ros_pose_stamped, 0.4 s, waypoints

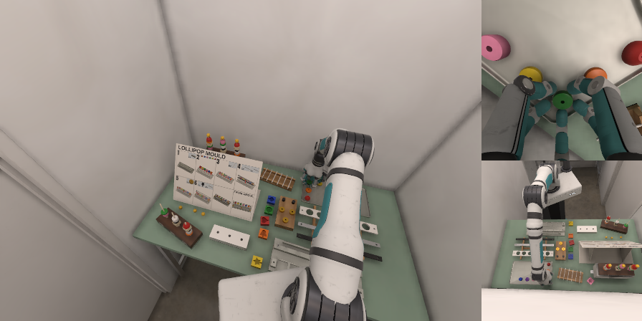R 636 -297 19, 1 1 -100, 48 88 1, 34, tips 0 -25 146, 25 -8 146, 15 20 147, -15 20 147, -24 -8 146. Base. Camera 23 174 878, 69 -10 -72, -14 -99 0
pose: {position: {x: 0.6356, y: -0.2972, z: 0.0187}, orientation: {x: 0.248, y: 0.969, z: 0.004, w: 0.002}}
gripper: {position: 0.0344}
thumb: {thumb_x: 0.0000, thumb_y: -0.0252, thumb_z: 0.1464}
index: {index_x: 0.0246, index_y: -0.0079, index_z: 0.1461}
middle: {middle_x: 0.0149, middle_y: 0.0204, middle_z: 0.1467}
ring: {ring_x: -0.0146, ring_y: 0.0204, ring_z: 0.1468}
little: {little_x: -0.0241, little_y: -0.0078, little_z: 0.1462}
base: {forward: 0.0000, left: 0.0000, turn_left: 0.000}

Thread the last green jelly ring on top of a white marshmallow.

pose: {position: {x: 0.6357, y: -0.2964, z: 0.0187}, orientation: {x: 0.252, y: 0.968, z: 0.004, w: 0.002}}
gripper: {position: 0.0207}
thumb: {thumb_x: 0.0000, thumb_y: -0.0171, thumb_z: 0.1470}
index: {index_x: 0.0184, index_y: -0.0055, index_z: 0.1468}
middle: {middle_x: 0.0107, middle_y: 0.0138, middle_z: 0.1469}
ring: {ring_x: -0.0104, ring_y: 0.0137, ring_z: 0.1469}
little: {little_x: -0.0178, little_y: -0.0054, little_z: 0.1469}
base: {forward: 0.0002, left: -0.0001, turn_left: 0.000}
